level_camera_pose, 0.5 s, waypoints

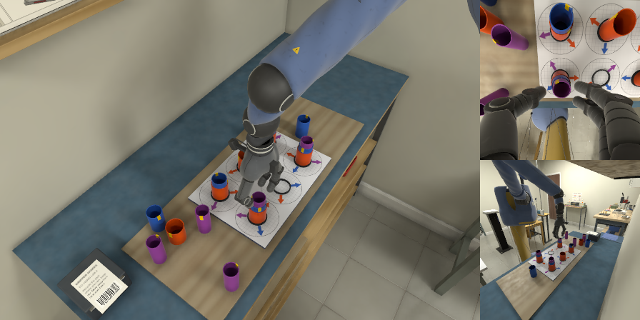R 45 744 529, 1 100 2, 63 -2 77, 50, tips 0 -37 177, 15 35 179, -15 35 178. Camera 887, 0 76 65, 100 0 0
R511686382501600502563498577050t500500500i500500500m500500500

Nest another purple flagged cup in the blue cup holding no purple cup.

R491681378501600501565499576050i500501500m500499500
